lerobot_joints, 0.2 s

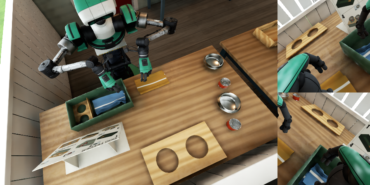R joints 106 47 -76 116 -109 76 -119, 534 -58 950, -4 16 -99, 98 22 0, 48, tips 15 15 124, 24 79 125, 6 79 125, -10 40 66, -22 40 59. L joints 96 56 -64 121 69 -81 57, 528 125 948, -2 -15 -99, -99 13 0, 47, tips 15 -16 124, 24 -78 126, 6 -78 125, -10 -41 66, -22 -39 59. Torso joints 143. Base. Camera 1011 2 1733, -43 7 -90, 35 93 -10
{"right_j1.pos": 106.3, "right_j2.pos": 47.1, "right_j3.pos": -75.6, "right_j4.pos": 115.8, "right_j5.pos": -109.1, "right_j6.pos": 75.8, "right_j7.pos": -119.2, "right_grip.pos": 50, "right_thumb_x.pos": 14.9, "right_thumb_y.pos": 15.3, "right_thumb_z.pos": 124.0, "right_index_x.pos": 23.7, "right_index_y.pos": 78.8, "right_index_z.pos": 125.1, "right_middle_x.pos": 6.5, "right_middle_y.pos": 78.5, "right_middle_z.pos": 125.3, "right_ring_x.pos": -9.6, "right_ring_y.pos": 40.0, "right_ring_z.pos": 65.7, "right_little_x.pos": -21.7, "right_little_y.pos": 39.5, "right_little_z.pos": 59.0, "left_j1.pos": 95.6, "left_j2.pos": 56.4, "left_j3.pos": -63.6, "left_j4.pos": 120.9, "left_j5.pos": 68.9, "left_j6.pos": -80.6, "left_j7.pos": 57.3, "left_grip.pos": 49, "left_thumb_x.pos": 14.6, "left_thumb_y.pos": -15.8, "left_thumb_z.pos": 124.4, "left_index_x.pos": 23.9, "left_index_y.pos": -78.0, "left_index_z.pos": 125.6, "left_middle_x.pos": 6.5, "left_middle_y.pos": -78.0, "left_middle_z.pos": 125.5, "left_ring_x.pos": -10.1, "left_ring_y.pos": -40.7, "left_ring_z.pos": 65.6, "left_little_x.pos": -21.6, "left_little_y.pos": -38.6, "left_little_z.pos": 59.2, "t1.pos": 143.4, "forward.pos": 0.0, "left.pos": 0.0, "turn_left.pos": 0.0}

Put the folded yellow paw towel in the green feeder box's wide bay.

{"right_j1.pos": 107.0, "right_j2.pos": 39.9, "right_j3.pos": -76.7, "right_j4.pos": 115.2, "right_j5.pos": -112.2, "right_j6.pos": 78.3, "right_j7.pos": -112.6, "right_grip.pos": 55, "right_thumb_x.pos": 14.9, "right_thumb_y.pos": 12.4, "right_thumb_z.pos": 124.0, "right_index_x.pos": 23.7, "right_index_y.pos": 80.8, "right_index_z.pos": 125.1, "right_middle_x.pos": 6.5, "right_middle_y.pos": 80.6, "right_middle_z.pos": 125.2, "right_ring_x.pos": -9.6, "right_ring_y.pos": 40.0, "right_ring_z.pos": 65.8, "right_little_x.pos": -21.3, "right_little_y.pos": 39.6, "right_little_z.pos": 58.6, "left_j1.pos": 92.7, "left_j2.pos": 66.3, "left_j3.pos": -60.4, "left_j4.pos": 123.1, "left_j5.pos": 73.8, "left_j6.pos": -77.3, "left_j7.pos": 50.4, "left_grip.pos": 54, "left_thumb_x.pos": 14.6, "left_thumb_y.pos": -12.8, "left_thumb_z.pos": 124.4, "left_index_x.pos": 23.9, "left_index_y.pos": -81.0, "left_index_z.pos": 125.6, "left_middle_x.pos": 6.5, "left_middle_y.pos": -81.0, "left_middle_z.pos": 125.5, "left_ring_x.pos": -10.2, "left_ring_y.pos": -40.7, "left_ring_z.pos": 65.8, "left_little_x.pos": -21.0, "left_little_y.pos": -38.8, "left_little_z.pos": 59.0, "t1.pos": 143.4, "forward.pos": 0.0, "left.pos": 0.0, "turn_left.pos": 0.0}
